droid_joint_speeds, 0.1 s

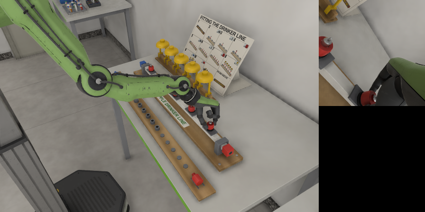R joints 13 26 58 -38 4, 515 -475 101, -7 -38 -92, 98 -18 0, 12, tips 14 27 124, 15 65 125, 7 44 66, -10 41 59. Torso joints 937. Base. Camera -48 -939 786, 45 63 -63, 78 -62 -7

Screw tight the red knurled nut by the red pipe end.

[0.07, 0.01, -0.03, -0.19, 0.49, 1.00, 0.000, 0.020, -0.009, 0.008, -0.011, -0.010, 0.000, 0.000, -0.010, 0.000, 0.000, 0.000, 0.000, 0.000, 0.000, 0.00]
